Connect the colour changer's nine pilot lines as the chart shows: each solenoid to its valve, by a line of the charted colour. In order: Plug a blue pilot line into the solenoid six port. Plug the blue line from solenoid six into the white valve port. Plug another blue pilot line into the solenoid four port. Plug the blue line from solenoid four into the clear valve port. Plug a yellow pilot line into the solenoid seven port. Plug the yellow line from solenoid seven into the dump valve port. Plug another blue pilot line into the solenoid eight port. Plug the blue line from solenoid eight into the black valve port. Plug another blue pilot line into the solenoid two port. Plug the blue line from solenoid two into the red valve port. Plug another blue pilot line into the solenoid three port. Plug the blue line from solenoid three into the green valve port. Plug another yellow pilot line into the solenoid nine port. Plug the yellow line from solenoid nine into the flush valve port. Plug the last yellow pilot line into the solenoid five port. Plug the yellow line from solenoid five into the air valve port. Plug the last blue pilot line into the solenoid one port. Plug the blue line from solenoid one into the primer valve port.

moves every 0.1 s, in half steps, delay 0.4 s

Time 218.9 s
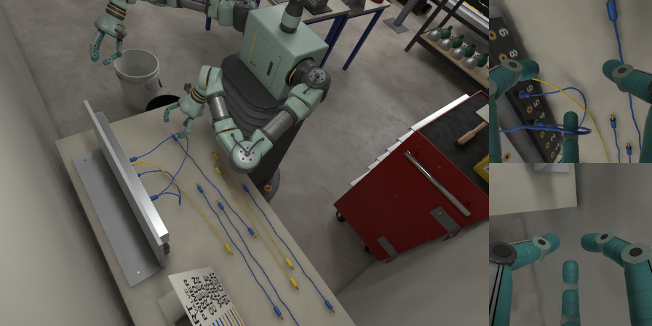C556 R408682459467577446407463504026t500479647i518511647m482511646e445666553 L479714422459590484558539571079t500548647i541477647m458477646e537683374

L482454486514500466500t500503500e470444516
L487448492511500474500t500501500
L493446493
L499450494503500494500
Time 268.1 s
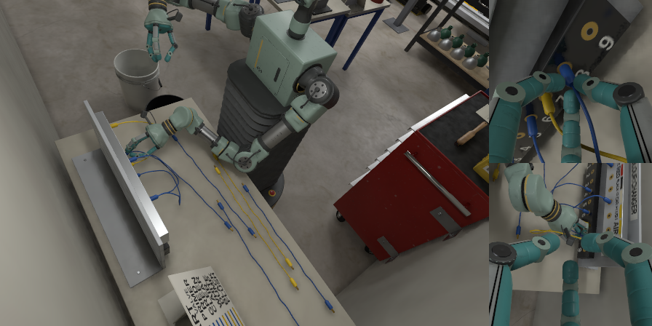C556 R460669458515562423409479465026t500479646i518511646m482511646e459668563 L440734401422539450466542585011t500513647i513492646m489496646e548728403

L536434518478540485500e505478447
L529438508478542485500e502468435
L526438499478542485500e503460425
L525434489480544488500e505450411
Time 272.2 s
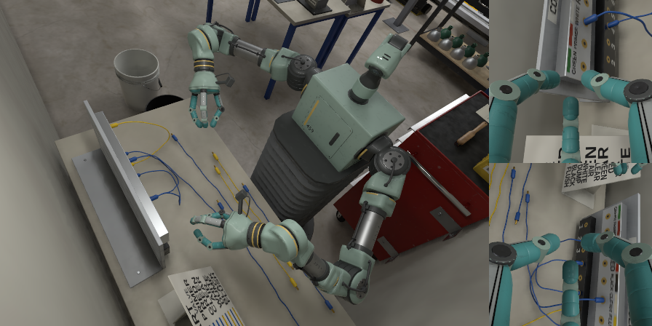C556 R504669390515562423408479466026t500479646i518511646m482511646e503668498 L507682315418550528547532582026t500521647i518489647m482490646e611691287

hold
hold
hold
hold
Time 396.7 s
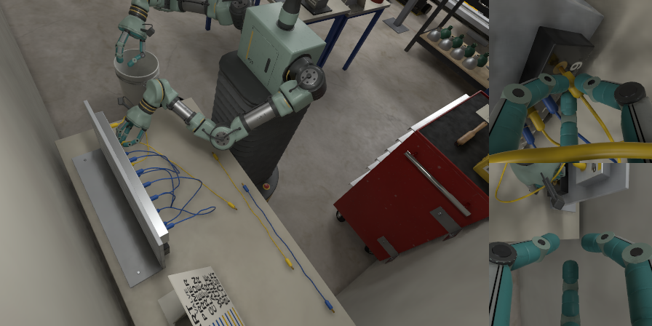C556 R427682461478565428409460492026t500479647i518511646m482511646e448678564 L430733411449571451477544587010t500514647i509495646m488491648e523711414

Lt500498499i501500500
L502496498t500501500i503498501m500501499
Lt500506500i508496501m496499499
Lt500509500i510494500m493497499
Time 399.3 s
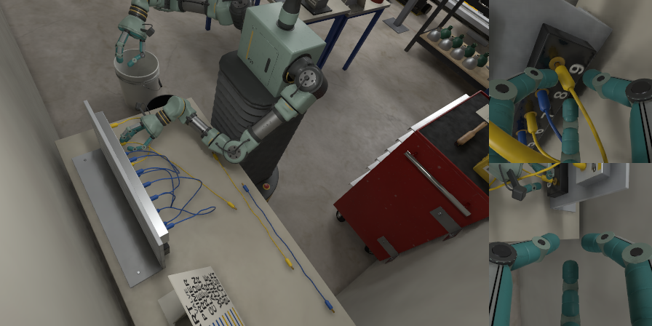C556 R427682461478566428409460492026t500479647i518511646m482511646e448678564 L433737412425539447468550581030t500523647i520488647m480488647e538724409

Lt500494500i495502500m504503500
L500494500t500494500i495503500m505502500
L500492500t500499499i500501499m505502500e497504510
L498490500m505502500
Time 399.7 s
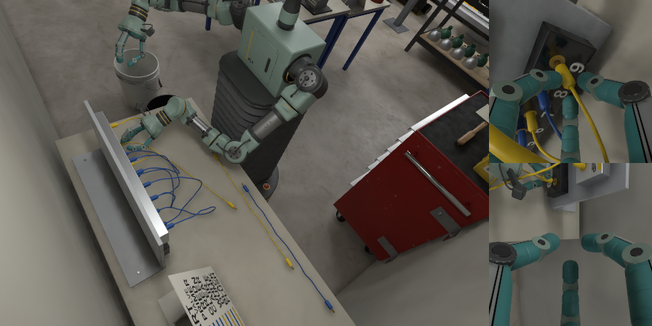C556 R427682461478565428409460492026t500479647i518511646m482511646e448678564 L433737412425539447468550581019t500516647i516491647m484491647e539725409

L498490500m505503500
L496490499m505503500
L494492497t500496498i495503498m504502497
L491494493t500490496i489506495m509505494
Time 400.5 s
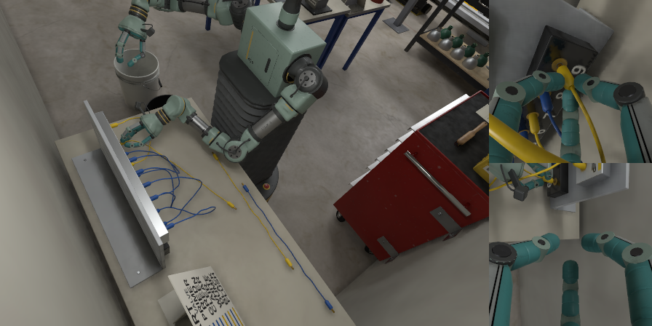C556 R427682461478565428409460492026t500479647i518511646m482511646e448678564 L433736412425539447468550581009t500513647i513493646m492496647e538725411

L484496484
L486496484
hold
L497496492
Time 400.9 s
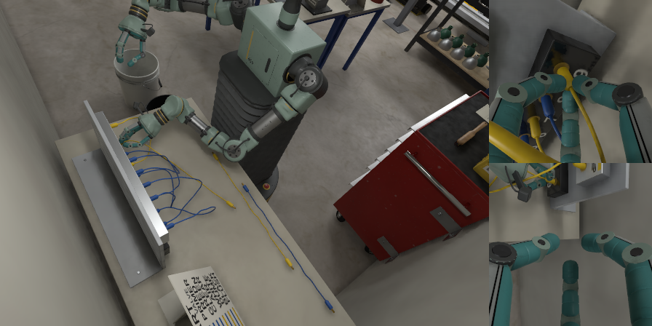C556 R428682461478565428409460492026t500479647i518511646m482511646e448678564 L431736411425539447469550581006t500511646i511493646m492496646e537724411

L501498494
L506498497
L508496499
hold
hold
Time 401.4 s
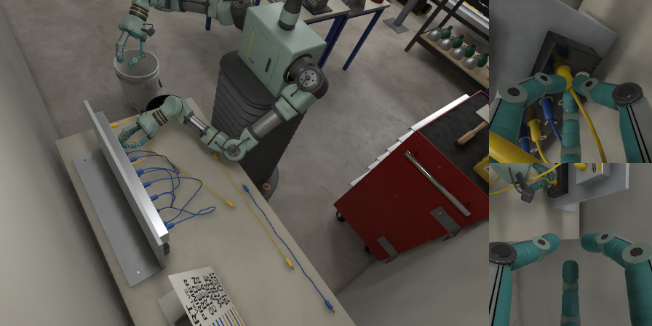C556 R428682461478565428409460492026t500479647i518511646m482511646e448678563 L430736411425539447469550581006t500511646i511493645m492496646e537724411

Lt500489495i488508493m513507492
Lt500491496i490507495m510506494
hold
Li490507494
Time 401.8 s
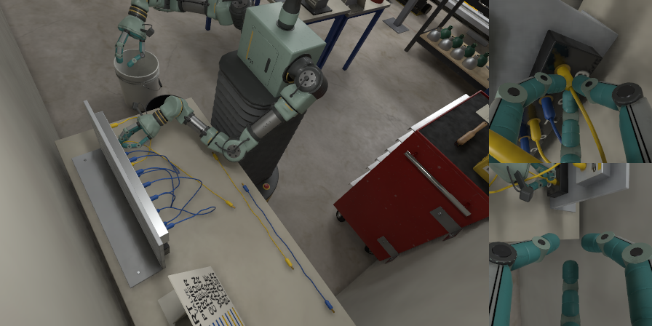C556 R427682461478566428409460492026t500479647i518511646m482511646e448678564 L431736411425539447468549581006t500511646i511493646m492496646e537724411

Lt500492496i491506495m509504495
L502498498t500499498i497502497m501500498
L510492503t500507500i504498500m493495500
L526486511t500510500i507497500m490494501e508506499
L549472520t500510500i507497501m489493501e520516500
L572458525t500505500i505498501m494496501e532526502
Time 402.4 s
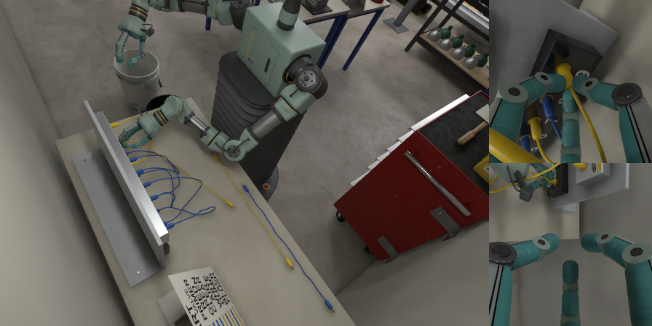C556 R427682461478565428409460492026t500479647i518511646m482511646e448678564 L431736411425539447468550581006t500511647i511493646m492496646e537724411

L590438523e541532505
L601420518498500500500e541532507
L598412508496508497500e535522494
L585412502489520491500e527506472
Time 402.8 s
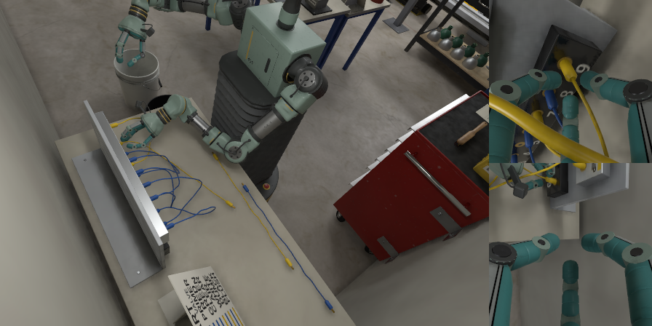C556 R427682461478565428409460492026t500479647i518511646m482511646e448678564 L435734412425539447468550581025t500521646i517490646m483490646e539726411

L564422496484532486500e520490451
L547432492480538484500e516476436
L535440492480542484500e515464424
L531442490480544486500e514456416
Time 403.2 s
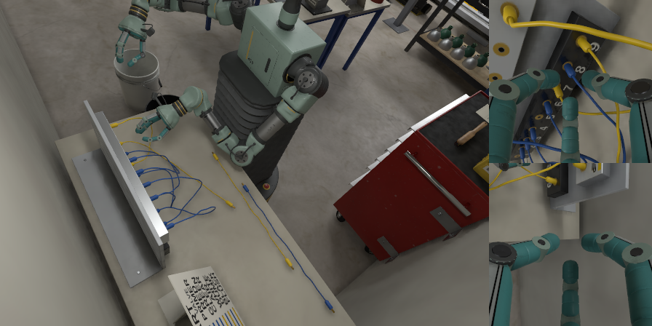C556 R427682461478565428409460492026t500479647i518511646m482511646e448678564 L450722415424539448471551581027t500522646i518490647m482489646e546731411

L529440488482546488500e515448409
L527434487487548490500e518438403
L524428479493548491500e521424397
L519422471501548494500
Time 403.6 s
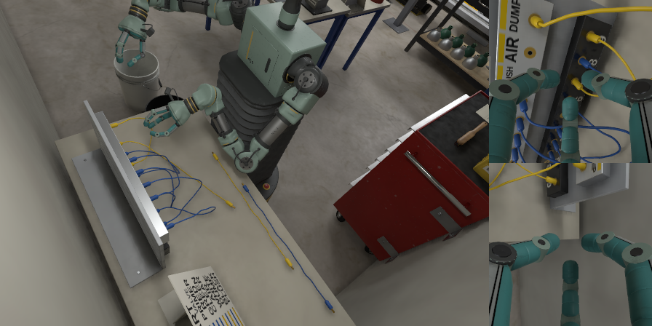C556 R427682461478566428409460492026t500479647i518511646m482511646e448678564 L457712415418541460492560579027t500522646i519490647m482489646e549728403

L513420462511546495500
L506420453522542495500
L497426446532536494500
L491434441539530491500
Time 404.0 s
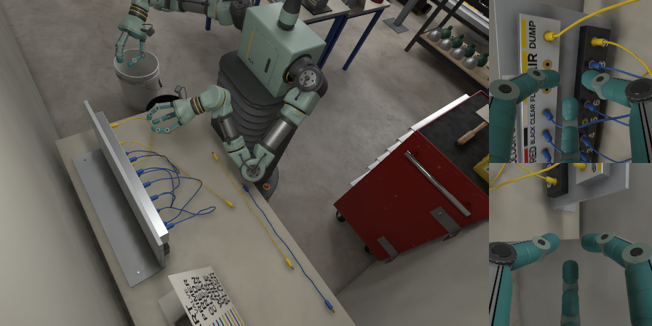C556 R427682461478565428409460492026t500479647i518511646m482511646e448678564 L460702413413544479515566574027t500522646i519490647m482489646e552720388

L484444437543522491500
L478452436543518489500
L476460438535512490500
L474466441525508493500
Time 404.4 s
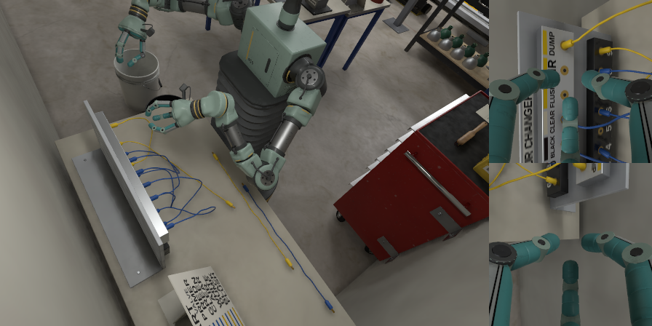C556 R427682461478565428409460492026t500479647i518511646m482511646e448678564 L460691406412548504534556575027t500522646i519490647m482489647e557706373

L480474454516504496500
hold
hold
L502496498
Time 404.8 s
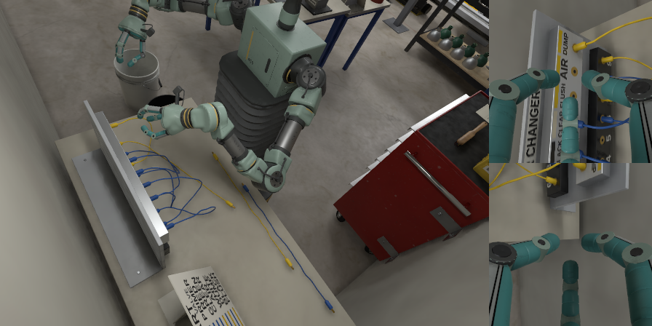C556 R427682461478566428409460492026t500479647i518511646m482511646e448678564 L457684397417550523545537581027t500522646i519490647m482489647e560696366

hold
hold
B500503500
B500513500
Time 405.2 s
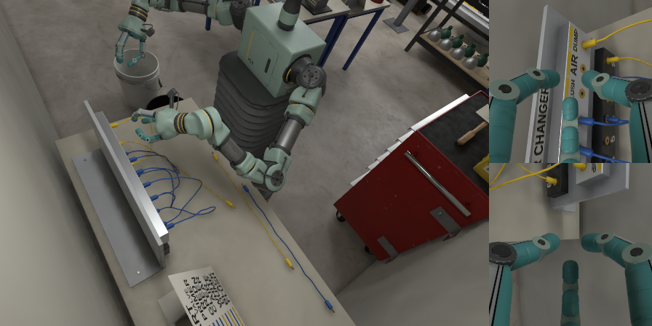C556 R427682461478566428409460492026t500479647i518511646m482511646e448678564 L455681392418550527546532583027t500522646i519490647m482489647e559693365

B500527499
B500541499
B500552499
B500561500
B499565499
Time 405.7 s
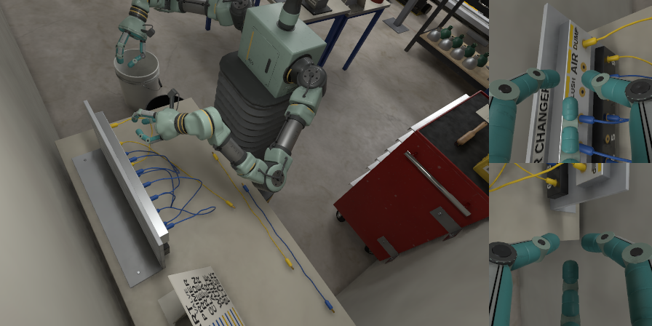C556 R428682460478565428409460492026t500479647i518511646m482511646e449678562 L455681391418550526546532582027t500522646i519490647m482489647e560693364

B499565499
B500560499
B500553500
B500543500
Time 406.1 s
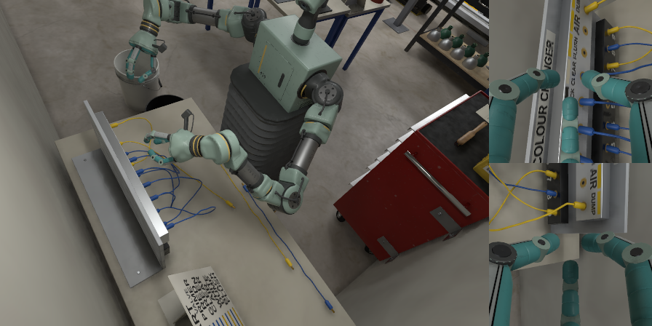C556 R442682440477566428409460492026t500479647i518511646m482511646e460678545 L469682371417550527546532583027t500522646i519490647m482489647e572693347

B500531500
B500516500
hold
hold
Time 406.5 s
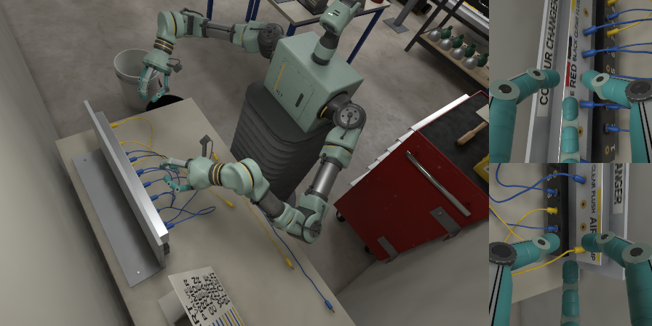C556 R456681421477566428409460492026t500479647i518511646m482511646e474678526 L482682352418550527546532583027t500522646i519490647m482489647e585693327

hold
hold
L507498493502500500500
hold
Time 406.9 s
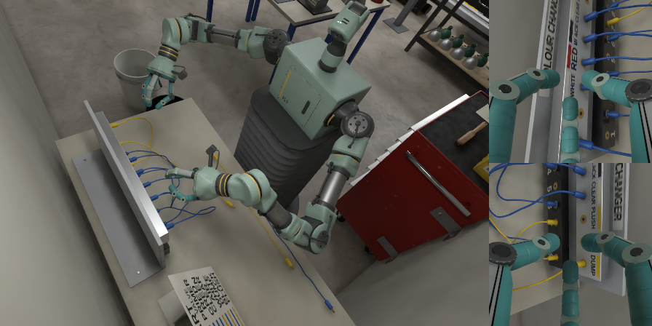C556 R459682416477566428409460492026t500479647i518511646m482511646e479678520 L485681347418550527547532582027t500522646i519490647m482489647e589693320

hold
hold
hold
hold
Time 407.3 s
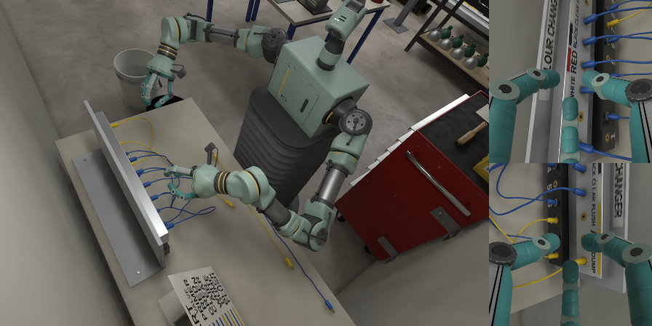C556 R458682416477566428409460492026t500479647i518511646m482511646e479678519 L485681347418550527547532583027t500522646i519490647m482489647e589693320

L502498500
hold
hold
R521498493
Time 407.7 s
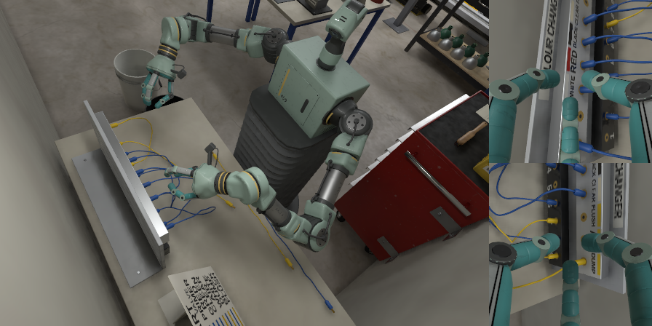C556 R458682417477565428409460492026t500479647i518511646m482511646e479678519 L485681348418550527547532583027t500522646i519490647m482489647e589693320

R541500487500498500500
R571500475500490500500
R593502468500478500500
R604502463498466500500
R604504463498456500500
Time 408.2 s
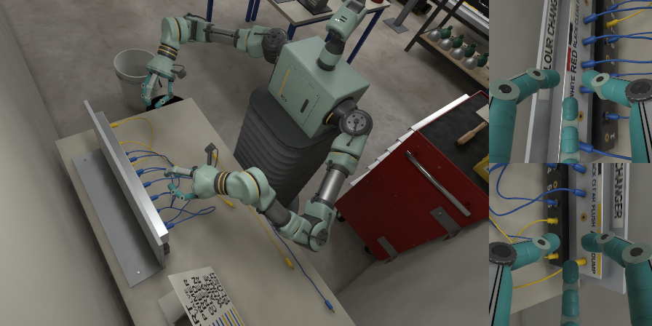C556 R459682416477566428409460492026t500479647i518511646m482511646e479678519 L485681348418550527547532583027t500522646i519490647m482489647e589693320

R602508461498450498500
R600510461498448498500e494528450
R600510459498448498500e493530444
R600510459498448498500e494530438
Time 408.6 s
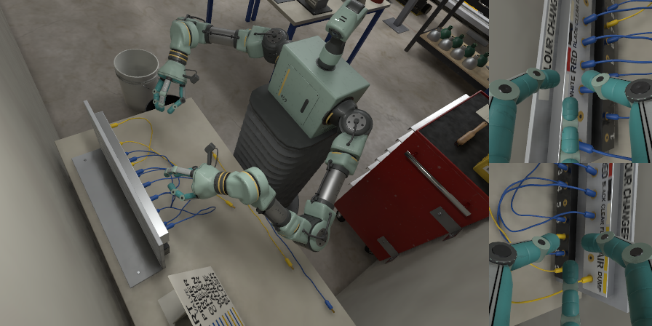C556 R471682412484565426410460484026t500479647i518511646m482511646e478678516 L485681348418550527547532583027t500522646i519490647m482489647e589693320

R598510462500448498500e494528434
R596514464500446498500
R594522462500446498500
R590532463498446498500
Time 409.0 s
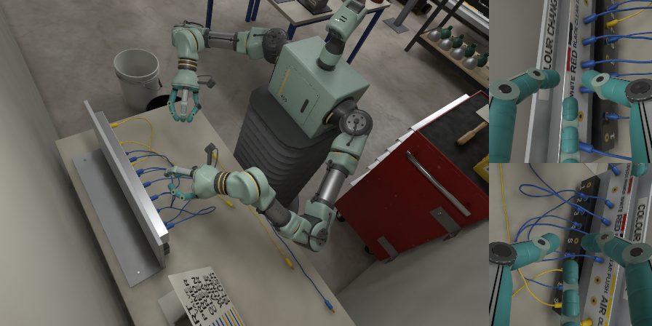C556 R487684406505565424417460461026t500479647i518511646m482511646e477682510 L485682348418550527547532583027t500522646i519490647m482489647e589693320

R580546464498448498500
R570560467500448498500
R555576473500448498500
R544590478500448498500e530568448
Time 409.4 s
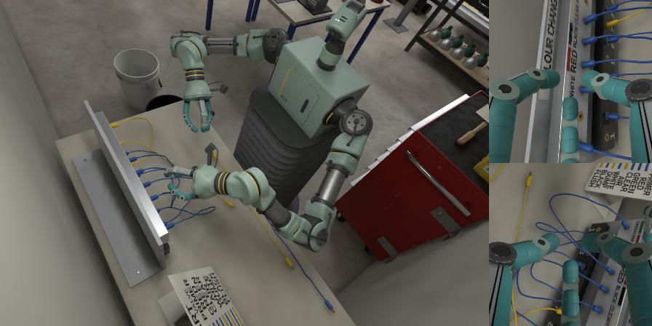C556 R503687399527564428431461439026t500479647i518511646m482511646e476686500 L485682348418550527547532583027t500522646i519490647m482489646e589693320

R530602484500454498500e535572459
R523608489500462498500e538572469
R517598492500474500500
R511578495
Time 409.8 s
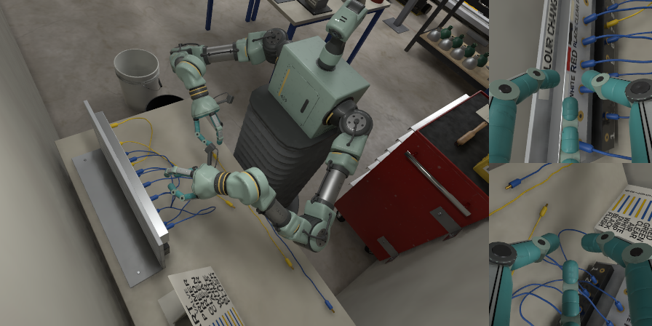C556 R515696394547564439451461422026t500479647i518511646m482511646e478693490 L485681347418550527547532583027t500522646i519490647m482489646e589693320

R508548497
hold
R502506502500500500500
hold
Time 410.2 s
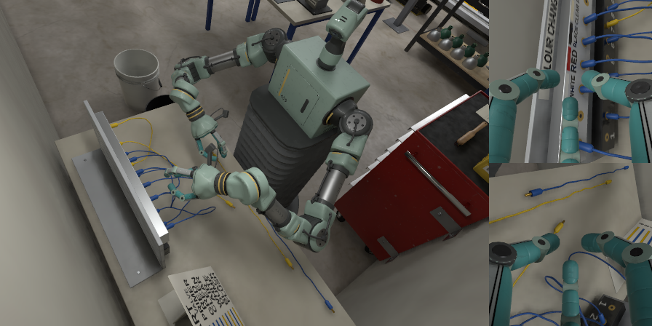C556 R519712392560563451470461413026t500479647i518511646m482511646e483704484 L485682347418550527547532583027t500522646i519490647m482489647e589693320

hold
hold
R508512487
R516528470
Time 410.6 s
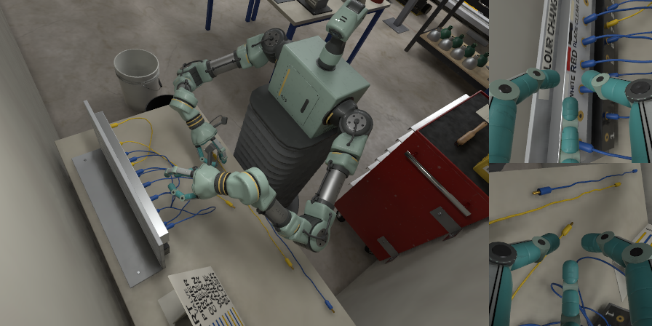C556 R520718391561563453472461412026t500479647i518511646m482511646e486708484 L485681347418550527547532583027t500522646i519490647m482489647e589693320

R526548446
R530560432
R535570423e547548428
R537576421e553550427
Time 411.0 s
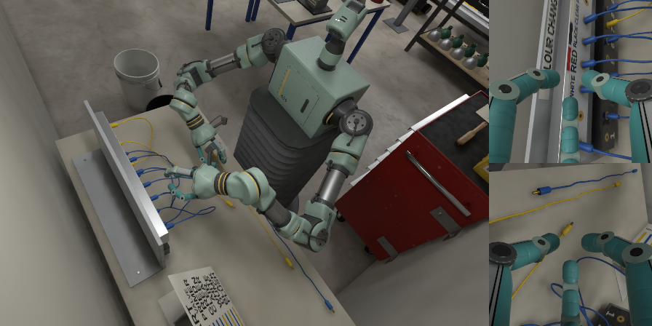C556 R521719390562563453472461412026t500479647i518511646m482511646e486708484 L485681347418550527547532583027t500522646i519490647m482489647e589693320

R541582424e560552430
R540584431
R537584445 L502496504
R533576460
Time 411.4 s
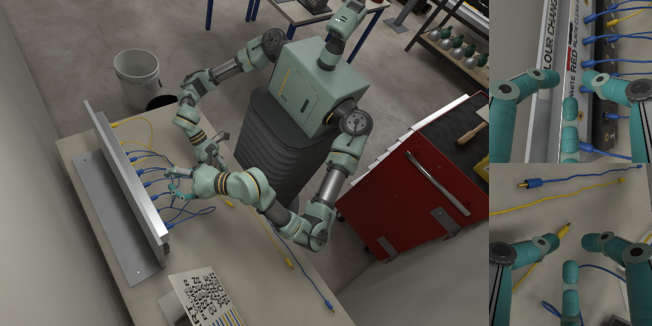C556 R526731378562563453472461412026t500479647i518511646m482511646e493716473 L485682347418550527547532583027t500522646i519490647m482489647e589693320

R525564475
R518548486
R511528493
R506514499
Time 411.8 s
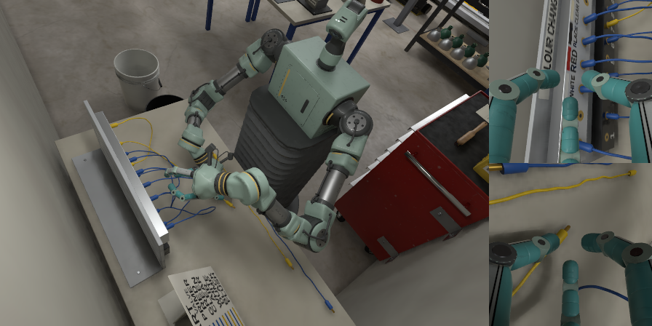C556 R531743369562563453472462412026t500479647i518511646m482511646e500721465 L485681347418550527547532583027t500522646i519490647m482489647e589693320

hold
hold
hold
R500500502
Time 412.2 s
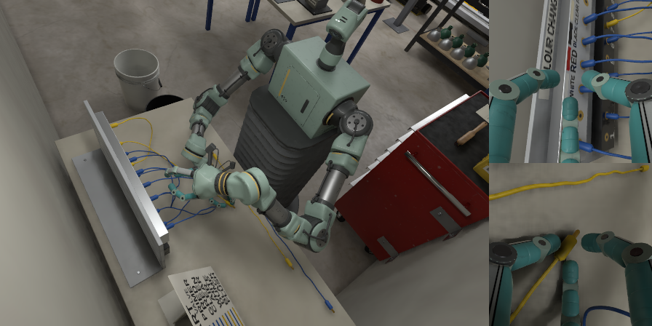C556 R534750366562563453472461412025t500480646i518511646m482511646e505726463 L485681348418550527547532583027t500522646i519490647m482489646e589693320

R500500504t500497502m499499501
R501502506t500496502
R501504506
hold
Rt500495502
R501504506t500494502m498498500
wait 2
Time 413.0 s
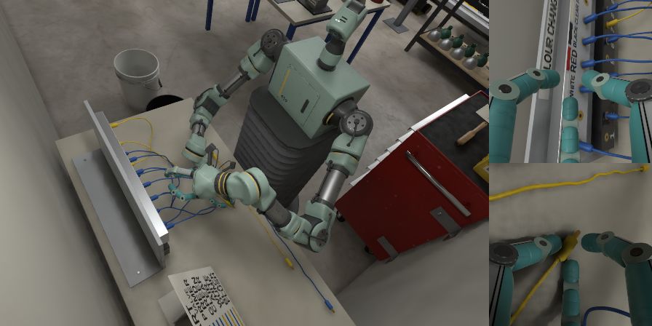C556 R534750366562563452472461412025t500481646i518511646m482511647e505726463 L485681347418550527547532583027t500522646i519490647m482489647e589693320

R501506506t500502501i496498500m504497500
R501508506t500503501
R501510506t500503501
Rt500503501i496497500m504497500
Rt500497501i496497500m499499500
R500504502t500499500i498498499m502496498
R500492502t500502499i495497497m506493496
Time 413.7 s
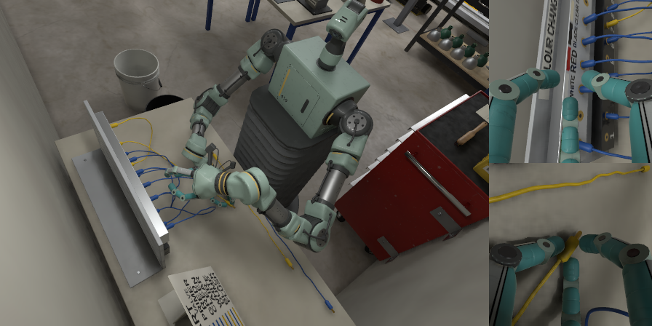C556 R534751366562563452472461412017t500485646i515509646m486509647e505726463 L485681348418550527547532583027t500522646i519490647m482489647e589693320

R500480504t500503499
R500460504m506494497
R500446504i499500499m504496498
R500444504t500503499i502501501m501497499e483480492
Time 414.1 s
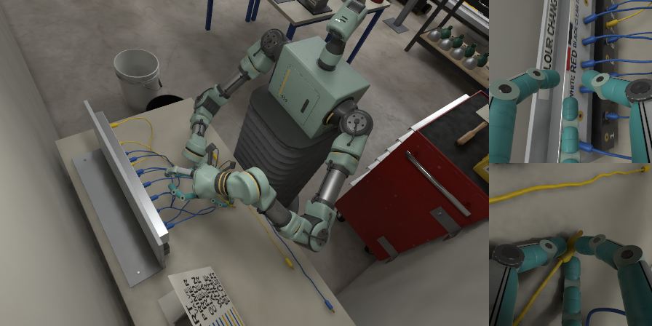C556 R534751366562562452472461412013t500487645i512507646m487510646e505726463 L485681348418550527547532583027t500522646i519490647m482489647e589693320

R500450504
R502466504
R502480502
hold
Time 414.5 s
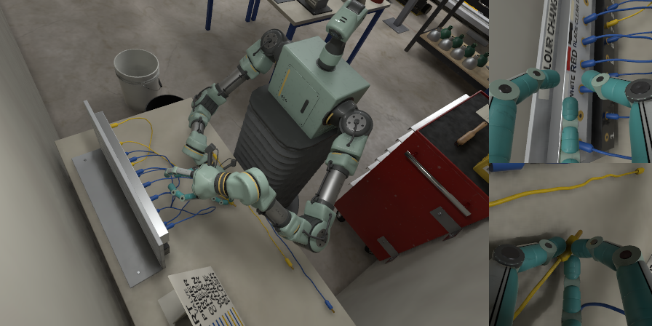C556 R534746367562563453472461412009t500486646i508505644m489509646e503724463 L485681347418550527547532583027t500522646i519490647m482489647e589693320

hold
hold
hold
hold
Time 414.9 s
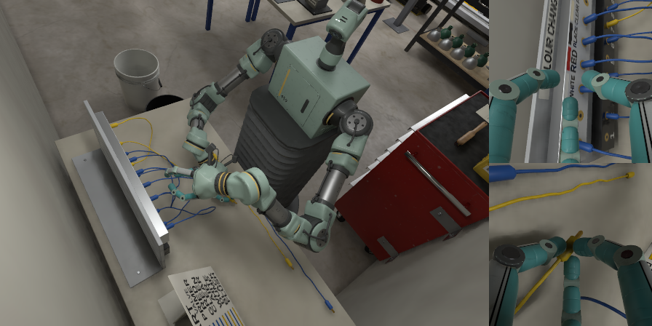C556 R534741367562563453472461412011t500486646i510506645m488509646e502722463 L485681347418550527547532583027t500522646i519490647m482489647e589693320

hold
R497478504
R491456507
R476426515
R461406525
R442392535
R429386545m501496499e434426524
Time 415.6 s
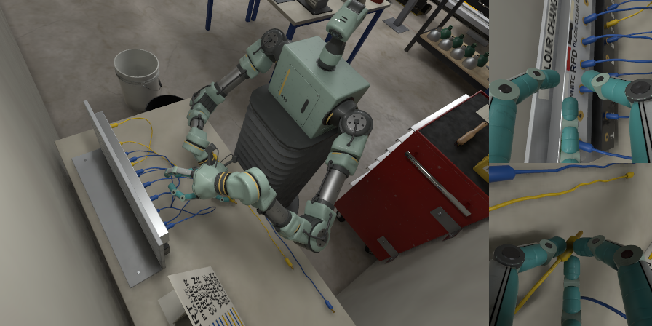C556 R534740367562563453472461412011t500486646i510506645m488509646e501722463 L485681347418550527547532583027t500522646i519490647m482489647e589693320

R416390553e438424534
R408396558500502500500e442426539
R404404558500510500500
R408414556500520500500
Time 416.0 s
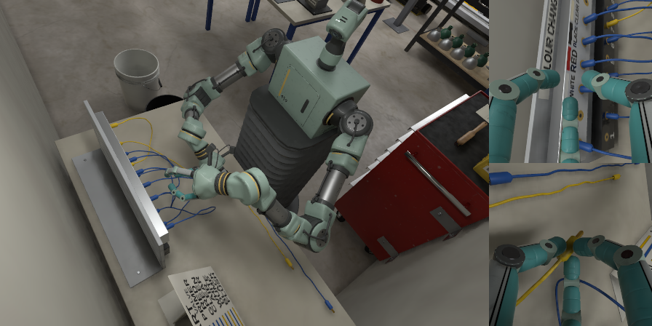C556 R529728369561563453472461412011t500486646i510506645m488509646e494714464 L485681347418550527547532583027t500522646i519490647m482489646e589693320

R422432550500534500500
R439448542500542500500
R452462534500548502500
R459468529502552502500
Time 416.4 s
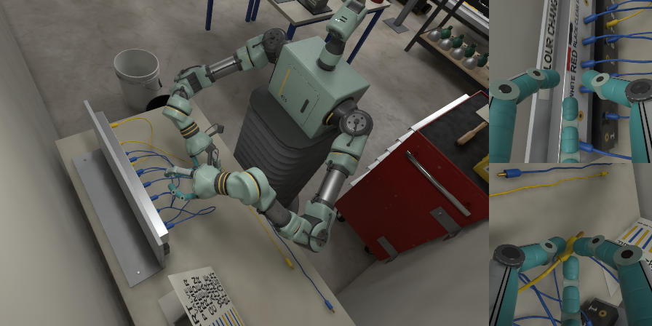C556 R515711378561563452471461413011t500486646i510506645m487508646e484702471 L485681347418550527547532583027t500522646i519490647m482489647e589693320

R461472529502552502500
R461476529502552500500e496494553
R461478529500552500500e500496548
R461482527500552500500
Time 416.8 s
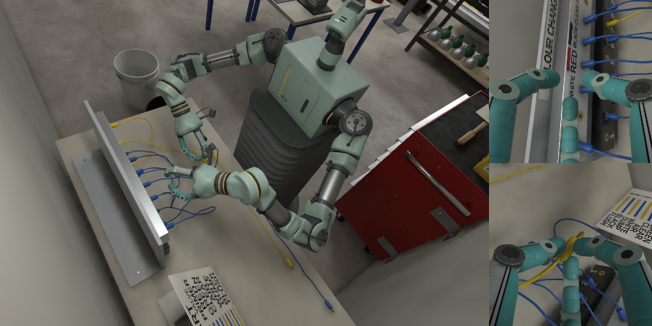C556 R503702384549563441454461420011t500486646i510506645m487508646e479696482 L485681348418550527547532583027t500522646i519490647m482489647e589693320

R461482527500552500500
R461484525500552500500m502498499
R459486525502552502500
R459488525502552502500
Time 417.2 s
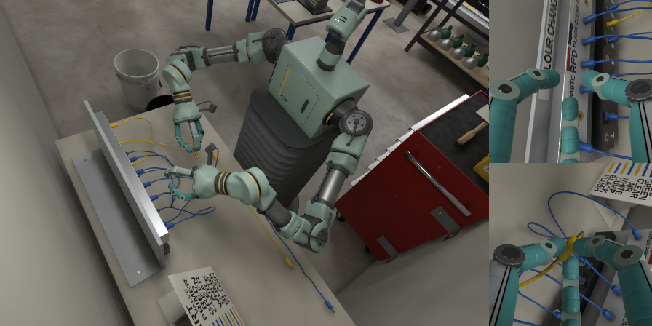C556 R495698389528564429431462439011t500486646i510506645m487508646e478694493 L485681348418550527547532583027t500522646i519490647m482489647e589693320

R459490525502554500500
R459494525502554500500e497492510
R457496524500554500500
R456498522502552500500
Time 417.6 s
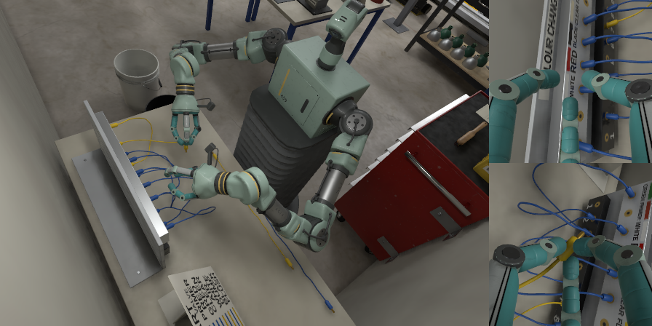C556 R488696393506565424416462460011t500486646i510506645m487508646e478691499 L485681348418550527547532583027t500522646i519490647m482489647e589693320

R454500520502552500500
R454500518502552500500
R453504514500552500500
R455506510500552500500
